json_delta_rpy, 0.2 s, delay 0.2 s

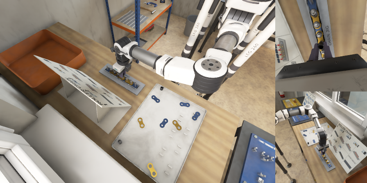R 586 -377 863, 1 -14 -99, -100 -1 0, 18. Base. Camera 928 -24 1473, -42 -30 -86, -58 81 0

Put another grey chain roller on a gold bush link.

{"arm": {"position": {"x": 0.1, "y": -0.8, "z": -4.5}, "rotation": {"roll": 2.7, "pitch": -0.1, "yaw": 0.0}, "grip": 0.00}}
